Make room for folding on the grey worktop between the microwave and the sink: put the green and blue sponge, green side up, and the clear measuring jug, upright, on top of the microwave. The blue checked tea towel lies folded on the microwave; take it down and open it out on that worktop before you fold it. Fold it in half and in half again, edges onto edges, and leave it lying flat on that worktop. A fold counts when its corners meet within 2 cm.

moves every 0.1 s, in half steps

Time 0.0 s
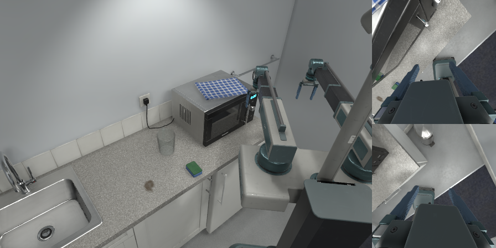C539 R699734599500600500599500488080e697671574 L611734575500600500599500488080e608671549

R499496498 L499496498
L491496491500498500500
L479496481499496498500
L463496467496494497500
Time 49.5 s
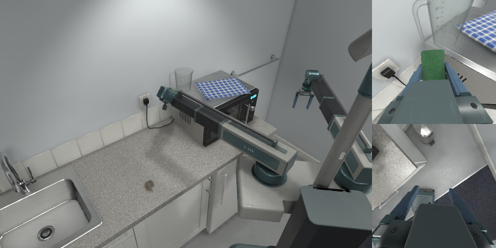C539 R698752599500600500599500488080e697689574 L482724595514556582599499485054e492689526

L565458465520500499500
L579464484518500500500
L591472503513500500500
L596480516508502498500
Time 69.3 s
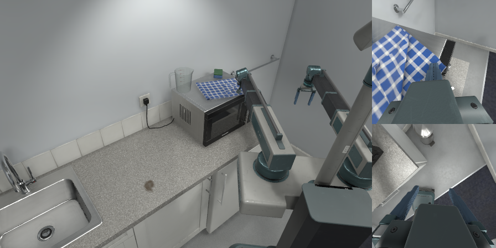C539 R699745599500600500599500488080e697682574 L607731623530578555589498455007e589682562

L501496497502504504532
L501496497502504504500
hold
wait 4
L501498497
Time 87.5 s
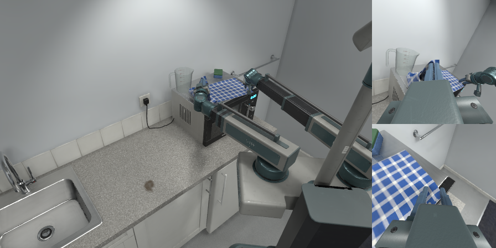C539 R611728625519573566596500472031e611682561 L528682571512500599590458489003e537682490

hold
hold
R503498496 L503498496
R503500496 L503500496
R503500496 L503500496
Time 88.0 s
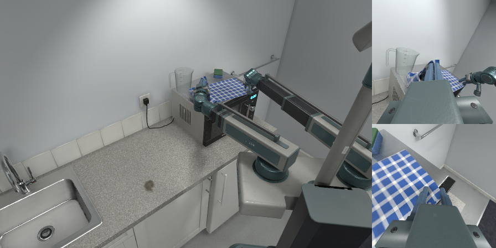C539 R611728625519573565596500472031e611682562 L528683571512500599590458489003e537682490

R503500496 L503502496
R503502496 L503502496
R501504497 L503502496
R501504497 L503504496
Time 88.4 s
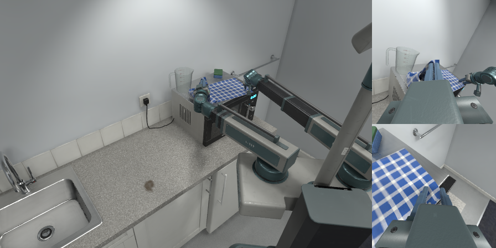C539 R611730625519573565596500472031e611683561 L528684571512500599590458489003e537684490

R503504496 L503504496
R503504496 L503504496
R504504498 L503504496
R504506498500500500497 L503506496
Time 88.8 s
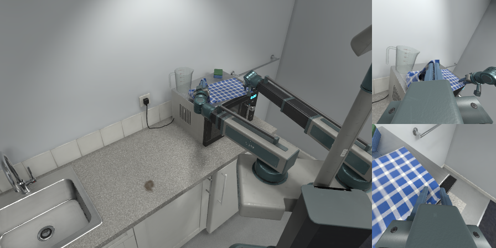C539 R611731625519573566596500472031e611685561 L528686571512500599590458489003e537685490

R503496496e500498500 L503494496e500498500
L503492501
R503498501498500501509
R502498499500500500500
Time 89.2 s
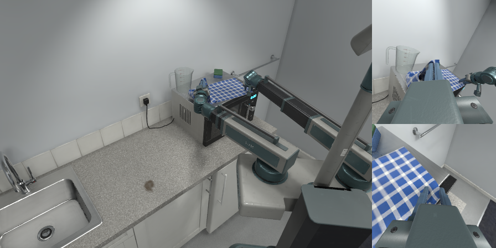C539 R611731625519573566596500472028e611685561 L528685571512500599590458489003e537685490

hold
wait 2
R503496496500500500490
R503496496500498500490
R501496497500498500490
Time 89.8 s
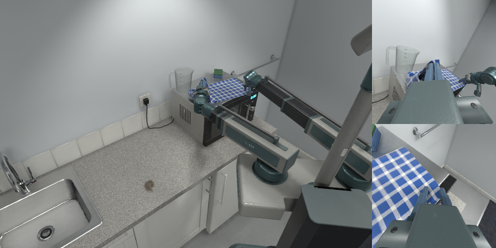C539 R611731625519573566596500472030e611685561 L528685571512500599590458489003e537685490

hold
R502496499499498498500
R504496498499498498490
R503498496499500498490
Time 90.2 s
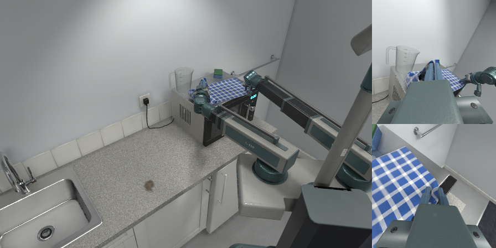C539 R611731625519573566596499474020e611685561 L528685571512500599590458489003e537685490

R503498496499500498490
R504496498499498498500
hold
R503496496500498500493
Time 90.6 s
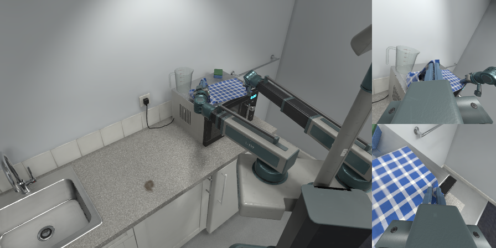C539 R611731625519573566597497474010e611685561 L528685571512500599590458489003e537685490

R501498497500498500495
R504498498499498498495
R504496498499500498495
hold
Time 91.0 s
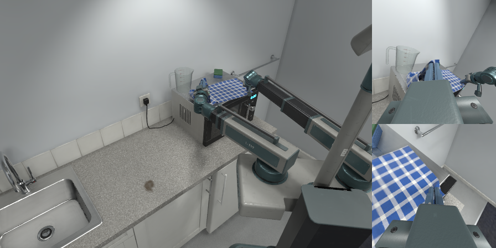C539 R611731625519573566597496475002e611685561 L528685571512500599590458489003e537685490

R501498497500500500500
L503496496
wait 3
R499490498504500500500
R496480500511500499500
R491468500519502497500
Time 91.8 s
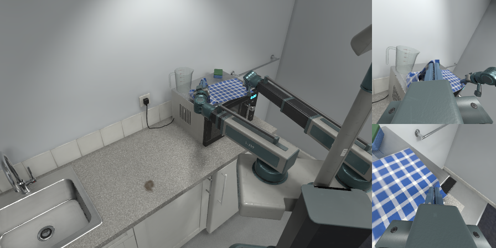C539 R611730625520571567597497475002e610685560 L528685571512500599590458489003e537685490

R487458502523504497500
R479450504528504497500
R473442505531502495500
R469442505530500493500
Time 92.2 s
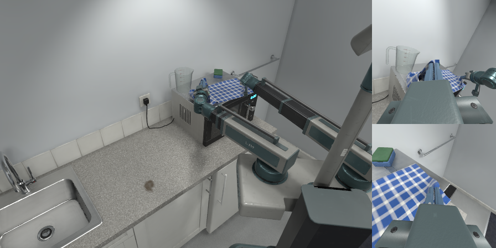C539 R606720626523555580596500473002e604685554 L528685571512500599590458489003e537685490

R469446505526500494500
R478456505520500494500
R485468501513500495500
R493482499508500498500
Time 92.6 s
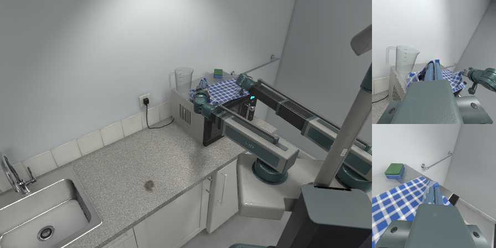C539 R600711628525541588596500472002e598685552 L528685571512500599590458489003e537685490

hold
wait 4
R504496498
R504486498e500490500 L503486496e500490500
R503470496e500474500 L503470496e500474500
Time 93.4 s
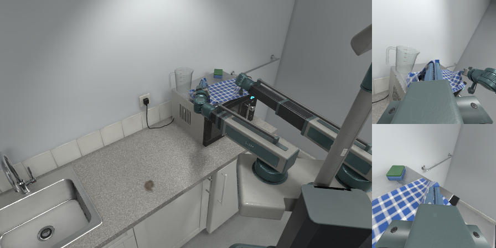C539 R600710628525540588596500473002e598684552 L528685571512500599590458489003e537684490

R503454496e499462498 L503454496e500462500
R503446496e499456498 L503446496e500456500
R503448496e499456498 L503446496e500456500
R503456496e500458500 L503456496e500458500
